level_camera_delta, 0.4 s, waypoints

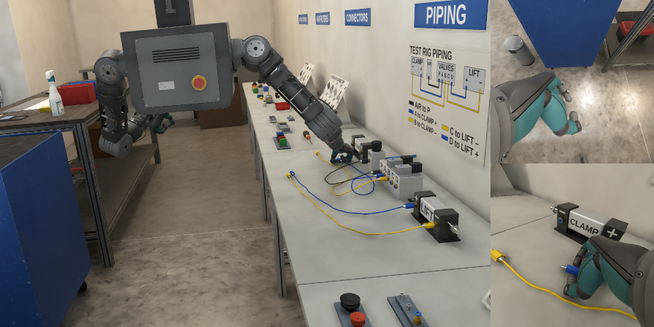R 374 650 1897, -16 91 39, 93 0 37, 13, tips 17 27 106, 17 67 108, 6 43 74, -10 40 66. L -407 457 2004, 28 80 53, 84 -47 26, 13, tips 17 -27 106, 17 -67 108, 6 -44 74, -10 -41 66. Base. Camera 1447, -3 31 95, 100 9 0

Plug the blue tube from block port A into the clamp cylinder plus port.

R499502499500500500493t501505500i501495500m500500500r500500500 L499500500500500500501t500500500i501500500m500500500r500500500 B500500500
